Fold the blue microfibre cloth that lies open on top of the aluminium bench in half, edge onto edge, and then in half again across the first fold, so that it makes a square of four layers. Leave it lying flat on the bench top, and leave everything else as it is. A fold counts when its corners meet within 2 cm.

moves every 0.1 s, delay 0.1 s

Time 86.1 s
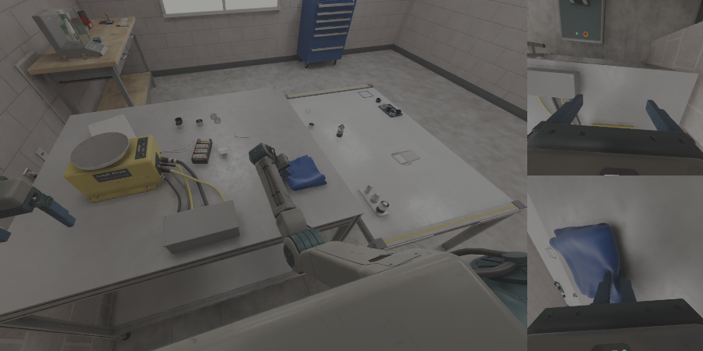C549 R525677402552581527419557485015e527637302 L380604300500600500404500472110e370481240

R501498500500500500515
hold
hold
hold
hold
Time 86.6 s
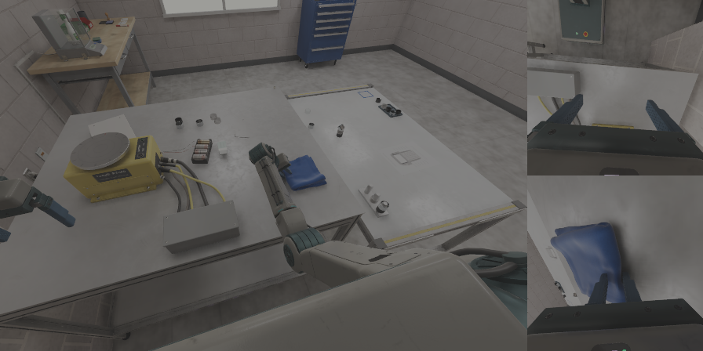C549 R525676403552581527419557485025e527637303 L380604300500600500404500472110e370481240

hold
hold
hold
R497494498
R492483496
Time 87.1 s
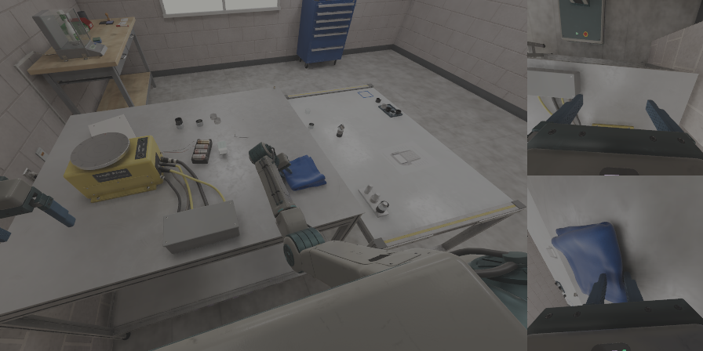C549 R525676403553581527420558485029e527637303 L380604300500600500404500472110e369482240

R490473496500498501500
R492468497499496502500
R499473499498492504503
R506480502497486505500
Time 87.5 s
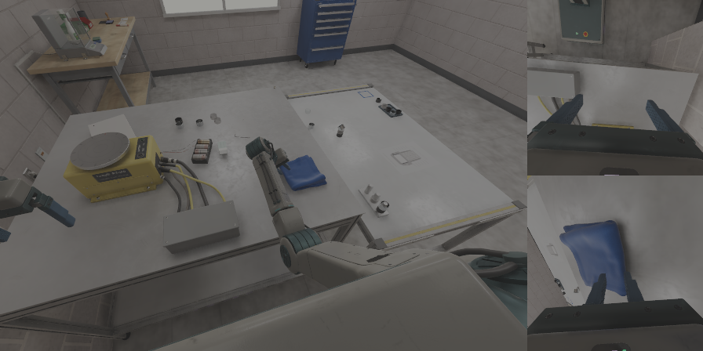C549 R522668402551582528419556482030e525637302 L380604300500600500404500472110e370481240

R512488504495482506505
R516492505494480507500
R518493506494479508500
R518493506495479508500
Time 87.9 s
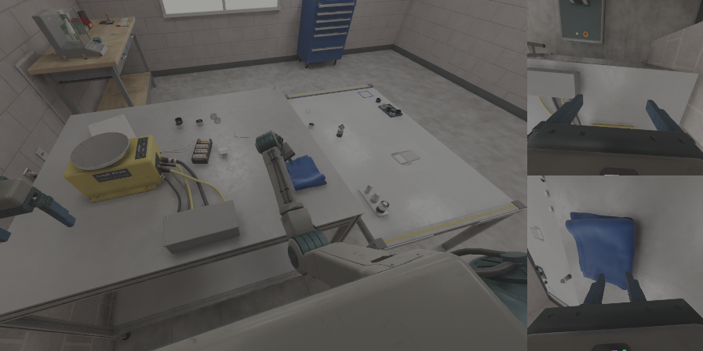C549 R525664403538587532421548462035e530639302 L380604300500600500404500472110e370481240

R518493505495479508505
R517493505495479508500
R518493505495479507500
R518493505495478507500
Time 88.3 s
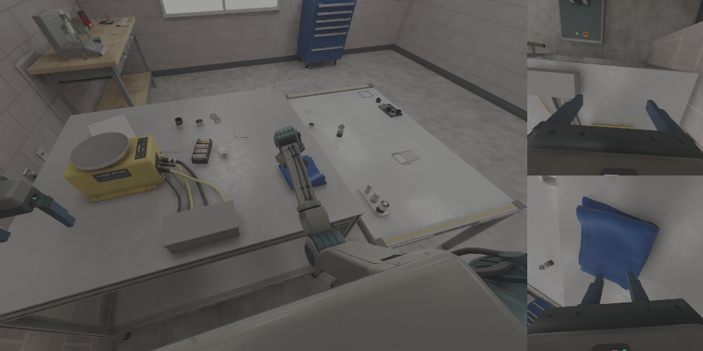C549 R531662405521592534429538440040e542640304 L380604300500600500404500472110e370482240

R518493504495478508504
R518493504494479508500
R518492504494479508503
R518492504494479508500
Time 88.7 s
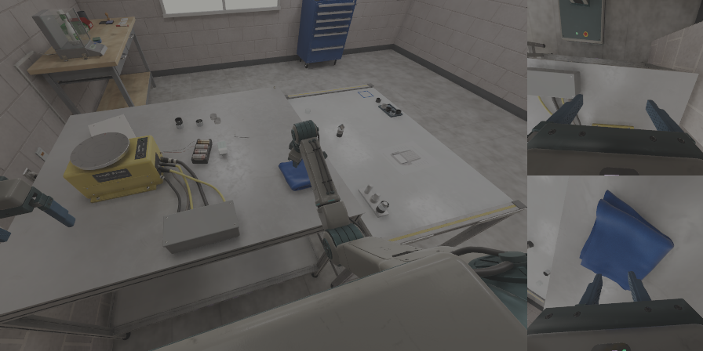C549 R537660407505595531444528422047e554639307 L380604300500600500404500472110e369482240

R518492503495479508500
R518492503495479508500
R518492503495479508504
R518492503495479508500
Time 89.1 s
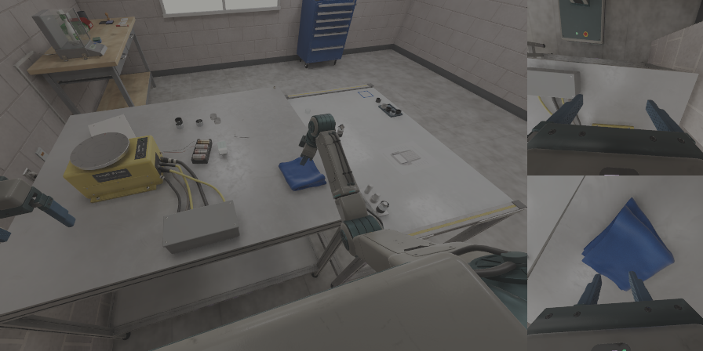C549 R542658408489597524464518409051e567636312 L380604300500600500404500472110e369482240

R518492502495479508500
R518492502494479507500
R518492502495479507505
R518492502495479508500
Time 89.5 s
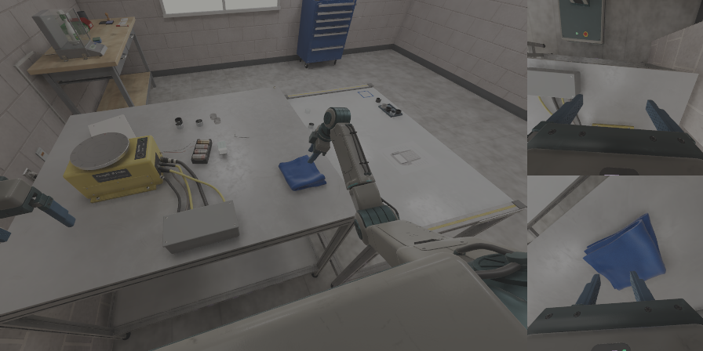C549 R548656409477596514484511402051e576630316 L380604300500600500404500472110e369482240

R519491502495479508500
R519491502494479508500
R518491501495480507503
R515493501496483506500
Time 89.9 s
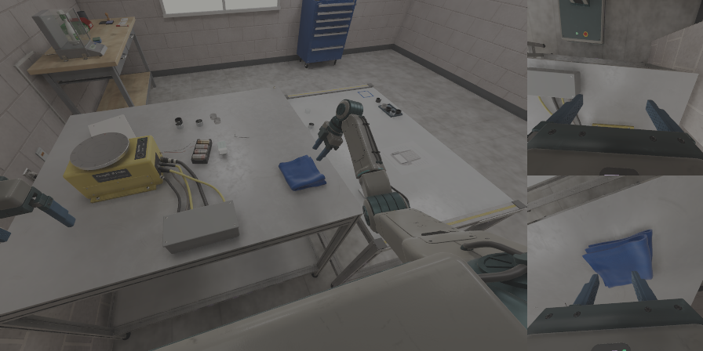C549 R555653411465594499512503401059e581623322 L380604300500600500404499472110e369482240

R512494500497487504500
R509495500497491503500
R505496499498494502500
hold
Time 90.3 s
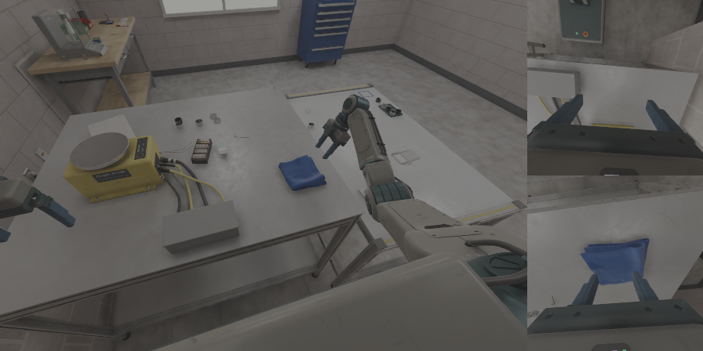C549 R559652411461592489526500404059e582617327 L380604300500600500404499472110e369482240

hold
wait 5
R499498499
hold
hold
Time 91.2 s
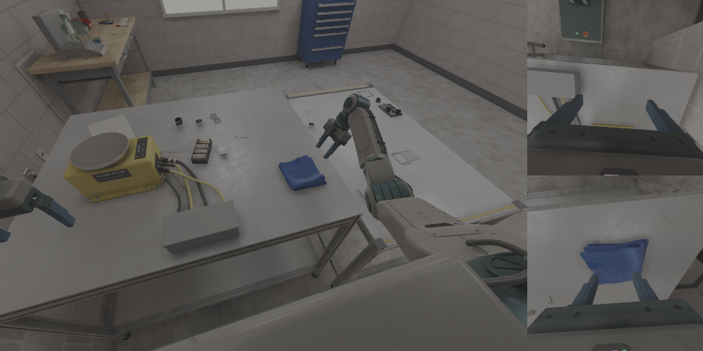C549 R559651411461591488528500404059e582616328 L380604300500600500404499472110e369482240

hold
R500504494504498497500
R501510489507495494500
R501517483511492491500
R501520480513490490497
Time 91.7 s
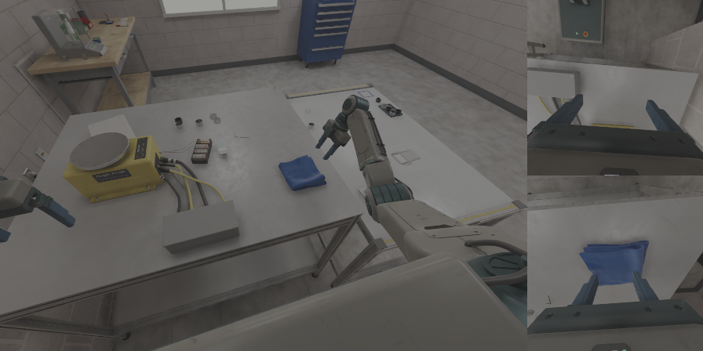C549 R559653410464593491530502405059e582619326 L380604300500600500404499472110e369481240

R500523478515490489500
R500523478515489488500
R500522479515489488500
R501521480514490489500
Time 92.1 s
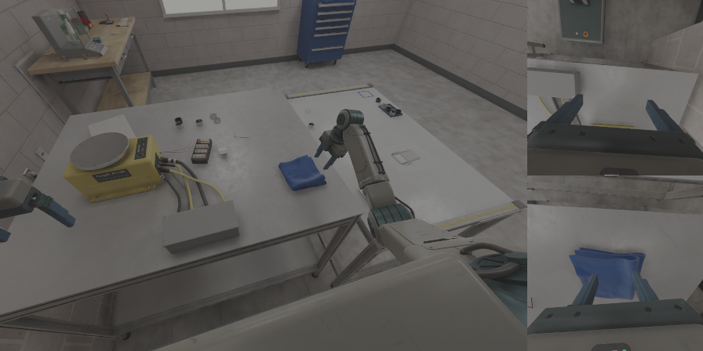C549 R559661403477597503542513410059e584629314 L380604300500600500404500472110e369482240

R501517483512492491500
R500513487509494493500
R500507492505496496500
hold
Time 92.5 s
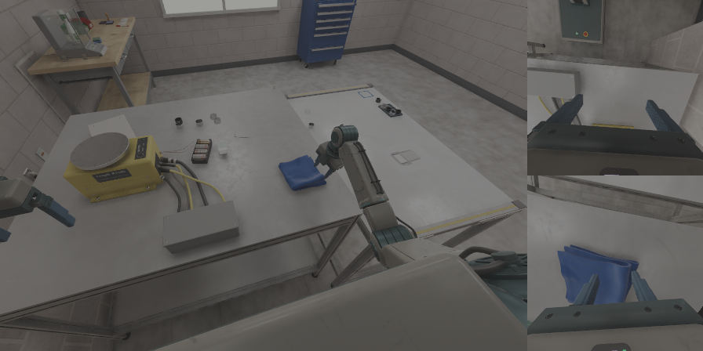C549 R559667398487598516553520418056e585636303 L380604300500600500404500472110e369481240

R501500498500499499497
R501499499500500500497
hold
R501499499500500500497
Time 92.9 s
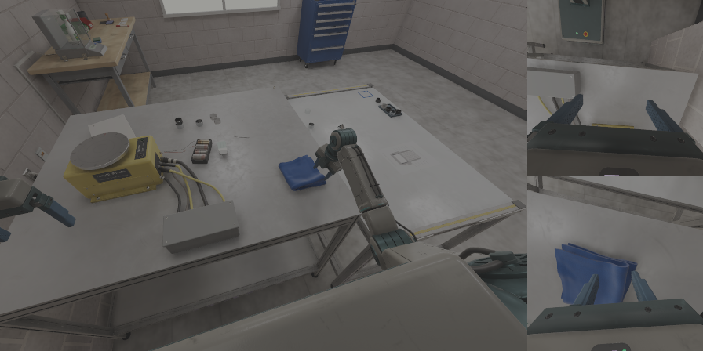C549 R559668397489598517555521419056e585637302 L380604300500600500404500472110e369481240

hold
hold
R500498499
hold
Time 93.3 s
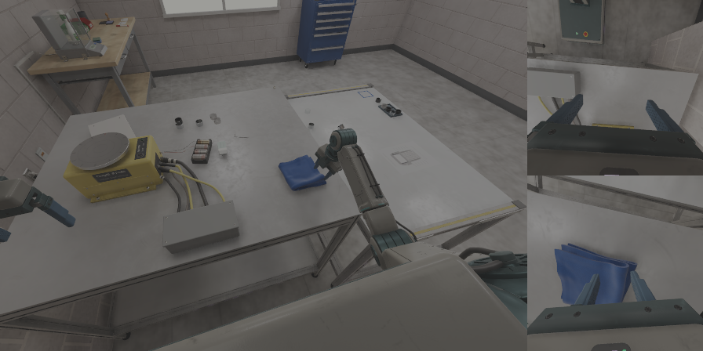C549 R559668397489598517555520419053e585637302 L380604300500600500404500472110e369481240

hold
R500503499
R500508499
R500512499499500500500
R501513499499500499500
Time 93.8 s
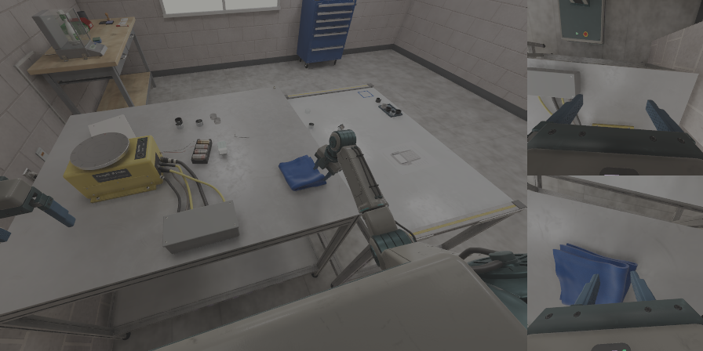C549 R559670397489598517555520419053e585637302 L380604300500600500404500472110e369482240

R500513499
R500513499499500499500
R500513499
R500511499499500500496
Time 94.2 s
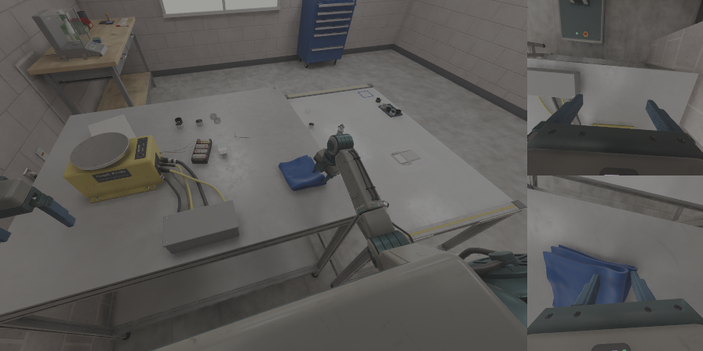C549 R559675397490598515556519419053e583638301 L380604300500600500404500472110e369482240

R501508498500500500500
R502504497501500501490
R503501496502500501500
R503501496503500502494
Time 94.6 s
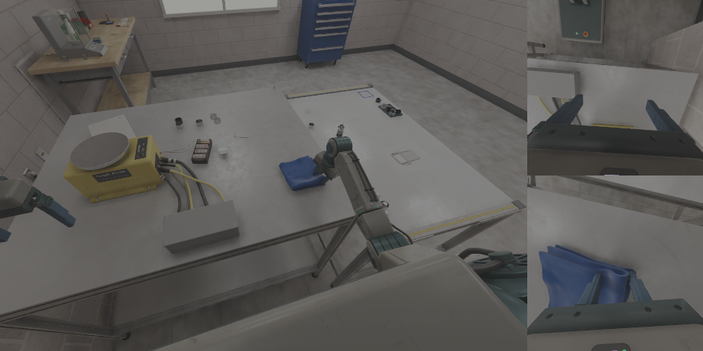C549 R559677397490598515556519419046e583639301 L380604300500600500404500472110e369482240

R503500496503500502500
R503500496503500502495
R503500495503500502500
R503500496503500502497
